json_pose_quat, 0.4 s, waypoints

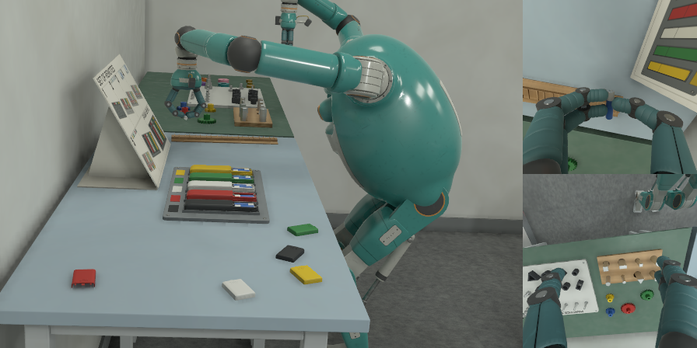R 283 -421 229, 0 0 -100, 0 100 0, 126, tips 0 -75 146, 12 74 147, -12 74 147. L 582 67 82, 0 3 -100, 96 28 1, 4, tips 0 11 130, 12 -10 131, -12 -10 131. Base. Camera 347 2093 537, 0 -96 -29, -100 -2 6
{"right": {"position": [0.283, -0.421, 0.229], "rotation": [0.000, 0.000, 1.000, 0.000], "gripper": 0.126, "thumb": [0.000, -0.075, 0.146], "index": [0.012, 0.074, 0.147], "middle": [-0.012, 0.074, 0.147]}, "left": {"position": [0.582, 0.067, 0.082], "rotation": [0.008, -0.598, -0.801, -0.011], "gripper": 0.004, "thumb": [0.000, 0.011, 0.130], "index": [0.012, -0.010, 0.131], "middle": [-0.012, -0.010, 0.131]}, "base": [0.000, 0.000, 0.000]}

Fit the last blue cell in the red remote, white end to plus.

{"right": {"position": [0.283, -0.421, 0.230], "rotation": [0.000, 0.000, 1.000, -0.001]}, "left": {"position": [0.518, 0.199, 0.086], "rotation": [0.043, -0.446, -0.894, -0.020], "gripper": 0.000, "thumb": [0.000, 0.006, 0.126], "index": [0.012, -0.007, 0.129], "middle": [-0.012, -0.006, 0.129]}}
